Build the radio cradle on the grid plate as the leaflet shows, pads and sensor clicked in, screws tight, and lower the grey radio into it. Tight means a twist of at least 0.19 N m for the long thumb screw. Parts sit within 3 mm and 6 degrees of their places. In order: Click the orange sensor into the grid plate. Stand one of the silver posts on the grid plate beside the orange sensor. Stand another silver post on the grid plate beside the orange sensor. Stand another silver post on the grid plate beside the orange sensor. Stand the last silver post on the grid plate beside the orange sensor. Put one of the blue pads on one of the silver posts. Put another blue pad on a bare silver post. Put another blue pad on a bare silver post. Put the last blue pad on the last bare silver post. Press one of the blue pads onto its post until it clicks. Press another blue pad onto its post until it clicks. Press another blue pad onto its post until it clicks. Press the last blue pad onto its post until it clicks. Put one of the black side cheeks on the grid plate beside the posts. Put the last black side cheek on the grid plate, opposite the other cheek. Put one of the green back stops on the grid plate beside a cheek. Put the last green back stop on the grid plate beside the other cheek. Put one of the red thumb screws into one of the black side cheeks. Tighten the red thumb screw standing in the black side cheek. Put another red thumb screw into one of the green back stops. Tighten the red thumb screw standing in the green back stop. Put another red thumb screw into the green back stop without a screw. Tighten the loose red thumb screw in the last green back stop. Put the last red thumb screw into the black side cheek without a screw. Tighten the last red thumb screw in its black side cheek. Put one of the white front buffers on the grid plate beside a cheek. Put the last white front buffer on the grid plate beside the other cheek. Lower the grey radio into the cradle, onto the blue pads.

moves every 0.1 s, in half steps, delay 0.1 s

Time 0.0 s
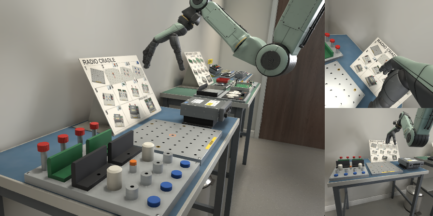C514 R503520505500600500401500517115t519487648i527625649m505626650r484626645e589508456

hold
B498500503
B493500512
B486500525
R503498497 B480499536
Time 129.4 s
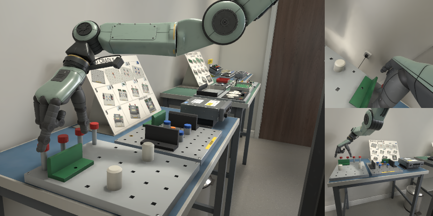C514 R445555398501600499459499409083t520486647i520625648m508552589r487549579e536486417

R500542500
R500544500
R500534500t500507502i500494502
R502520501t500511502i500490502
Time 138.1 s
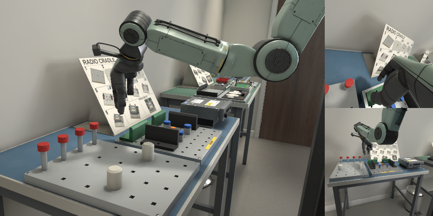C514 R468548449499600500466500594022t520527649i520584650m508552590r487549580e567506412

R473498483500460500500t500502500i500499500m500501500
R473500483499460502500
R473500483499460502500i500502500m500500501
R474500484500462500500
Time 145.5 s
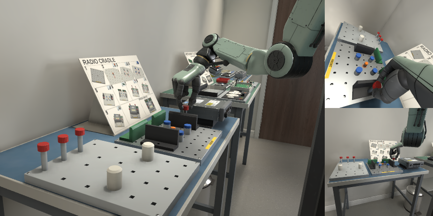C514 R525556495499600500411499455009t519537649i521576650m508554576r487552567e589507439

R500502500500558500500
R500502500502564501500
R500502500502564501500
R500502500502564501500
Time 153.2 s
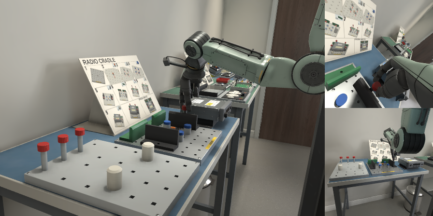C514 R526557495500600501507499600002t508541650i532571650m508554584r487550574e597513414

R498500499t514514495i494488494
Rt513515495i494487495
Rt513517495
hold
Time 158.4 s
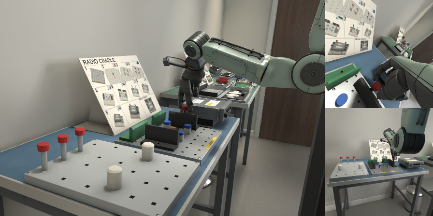C514 R525557495500600501507499600005t502539649i538573650m508554584r487550574e597513414

Rt512515498i492485495
Rt514509499i493489497
Rt514509499i494490497
Rt514510499
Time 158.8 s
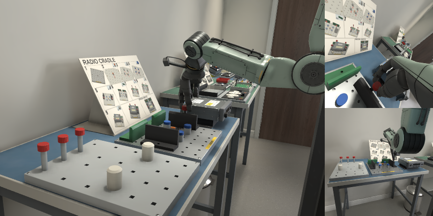C514 R526557495500600502507498600001t506542649i534570650m508554584r487550574e597513414

Rt514511497i495489495
Rt514512497i494489495
Rt515513496i493488495
Rt515515495i494488495
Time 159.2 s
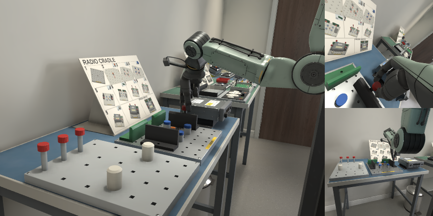C514 R526557495500600501507499600005t510539650i530572650m508554584r487550574e597513414

Ri495486495
Rt512518495i497486495
Rt504501500i497502500
Rt501498499i499504500
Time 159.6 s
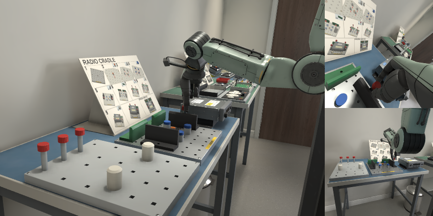C514 R526557495500600501507498600009t519536650i521575650m508554584r487550574e597513414

Rt500496499i500505500
Rt497498499i503503499
Rt491501500i509500500
Rt486505500i514495500
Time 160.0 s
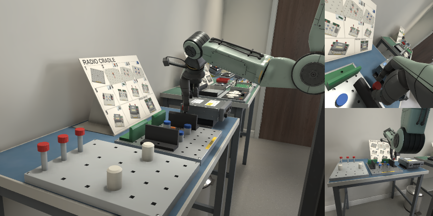C514 R525557495500600501507499600015t517533649i523580649m508554584r487550574e597513414

Rt486508500i514492500
Rt493509500i507492500
Rt503512499i499490498
Rt511515498i493486496
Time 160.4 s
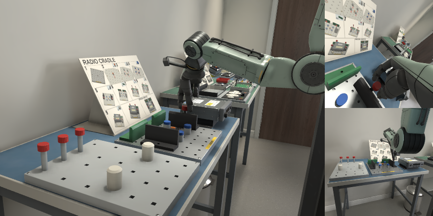C514 R525557495500600501507499600002t502541649i538571650m508554584r487550574e597513414

Rt512515498i492486495
Rt514509500i494490497
Rt514509499
Rt514510498i494490496
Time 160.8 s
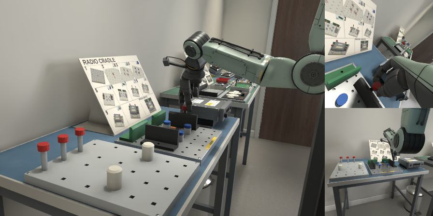C514 R525557495500600501507499600000t506543650i534570650m508554584r487550574e597513414

Rt514511497i493489495
Rt514513496
Rt514515495i494487494
Rt514516495
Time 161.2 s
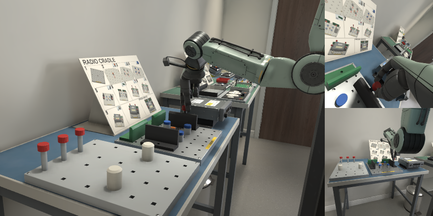C514 R526557495500600501507499600006t511538650i528573650m508554584r487550574e597513414

Ri497486495
Rt510518494i499485495
Rt502499499i498503500
Rt501496499i499505500
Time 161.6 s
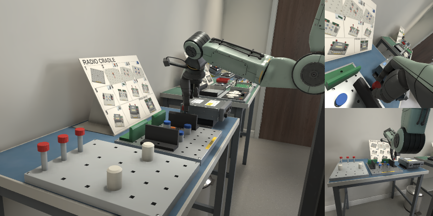C514 R526557495500600501507499600010t519536649i521576650m508554584r487550574e597513414

Rt499497500i502505500
R500500500t494499500i507502500
Rt487503500i512497500
Rt485508500i514493500
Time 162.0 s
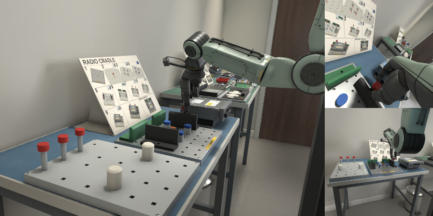C514 R525557495500600501507499600015t515533649i526580650m508554584r487550574e597513414

R500500500t489509500i510492500
Rt499510500i502491499
Rt508513499i495487497
Rt513515498i492485495
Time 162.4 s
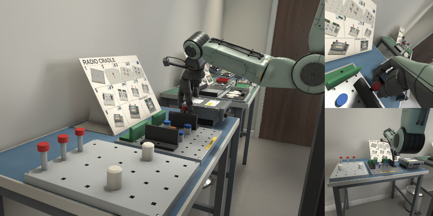C514 R526557495500600501507499600000t504544649i536568649m508554584r487550574e597513414

Rt514510499i494490497
Rt514509499
Rt514510498i494490496
Rt514511497i494489495
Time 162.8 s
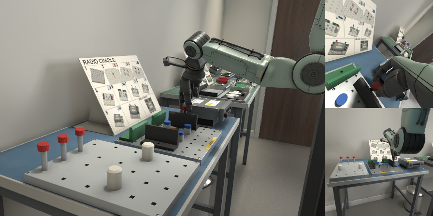C514 R526557495500600501507499600001t507542650i534570650m508554584r487550574e597513414

Rt514513496i493489495
Rt514514496i494488495
Rt514516495i495487495
Rt513517495i496486495
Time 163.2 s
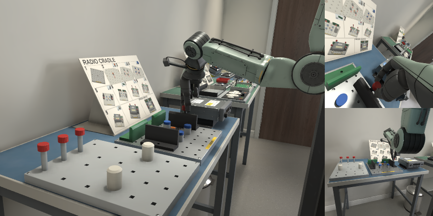C514 R526557495500600501507499600008t514537650i525574650m508554584r487550574e597513414

Rt511518494
Rt503500499i497502500
Rt502497499i500505500
Rt501497500i501505500
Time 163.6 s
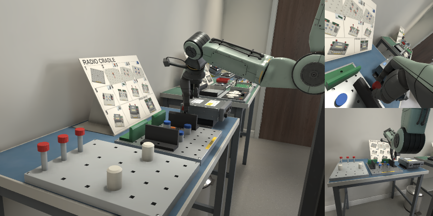C514 R526557495500600501507498600011t518535649i521576650m508554584r487550574e597513414

Rt496498500i504503500
Rt489502500i510499500
Rt485506500i514494500
Rt487509500i513492500
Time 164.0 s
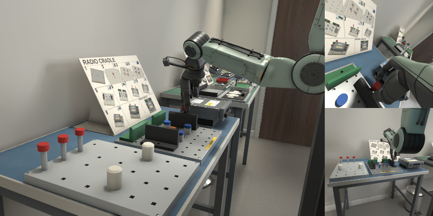C514 R525557495500600501507499600014t511534649i529579650m508554584r487550574e597513414

Rt495510499i505492499
Rt505512499i497489498
Rt512515499i493485496
Rt515510500i494489497
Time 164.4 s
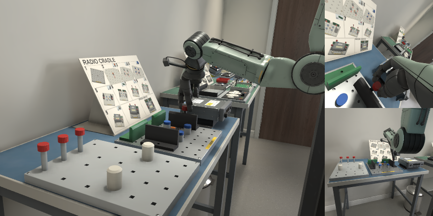C514 R526557495500600501507499600000t504544649i536569649m508554584r487550574e597513414

Ri494490496
Rt514509498
Ri494489495
Rt514512496i494489494
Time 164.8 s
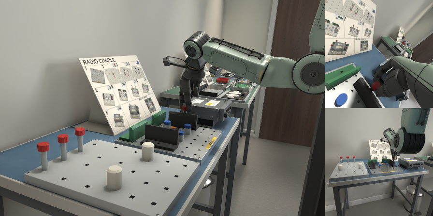C514 R526557495500600501507499600002t508541650i533571650m508554584r487550574e597513414

Rt514513496i493488495
Rt515514495i494487495
Rt514516495i495486495
Ri497486495
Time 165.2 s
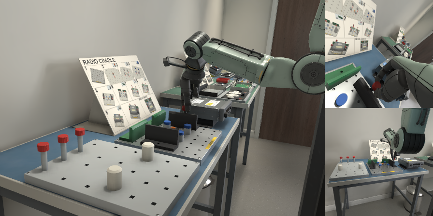C514 R526557495500600501507499600008t514537649i525574650m508554584r487550574e597513414

Rt505501500i497502500
Rt502498499i498504500
Rt501496499i499505500
Rt499497500i502503500
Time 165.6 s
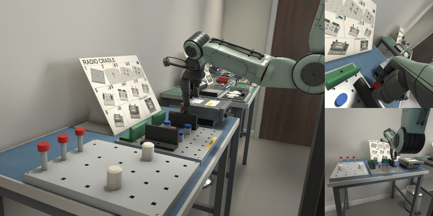C514 R526557495500600501507499600012t518534649i521578650m508554584r487550574e597513414

Rt493500500i508501500
Rt486505500i513496500
Rt485509500i514492500
Rt491509500i509492500
